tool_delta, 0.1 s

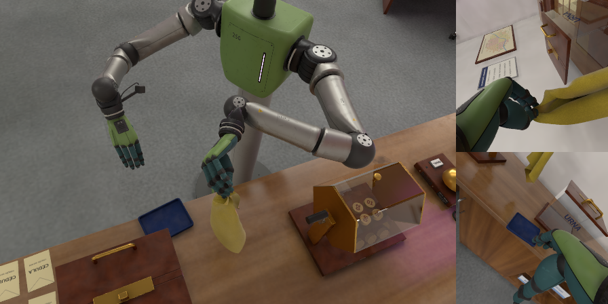R -257 924 629, 0 100 -1, 51 0 -86, 96, tips 15 -12 123, 21 106 124, 4 106 125, -13 107 122, -28 104 102. L 43 720 379, 38 34 -86, 89 12 44, 0, tips 15 -44 122, 22 -55 127, 4 -52 125, -13 -47 121, -27 -49 110. Camera 1094, 5 82 57, 100 -6 0

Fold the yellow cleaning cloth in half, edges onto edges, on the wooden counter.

R500500500 Lt506464478i497527487m501511494r500499500l500500500
